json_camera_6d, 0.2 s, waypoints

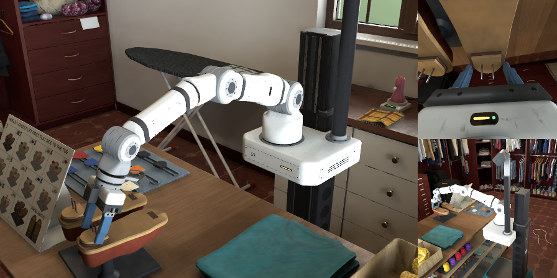R -278 220 1112, -33 93 15, 59 33 -74, 68. Base. Camera 806, -2 -91 -41
{"arm": {"position": [-0.278, 0.220, 1.112], "rotation": [0.739, 0.157, 0.655, 0.587, 0.327, -0.741], "gripper": 0.068}, "base": [0.000, 0.000, 0.000]}

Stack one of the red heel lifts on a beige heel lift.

{"arm": {"position": [-0.278, 0.189, 1.107], "rotation": [0.747, 0.156, 0.647, 0.579, 0.326, -0.747], "gripper": 0.068}, "base": [0.000, 0.000, 0.001]}
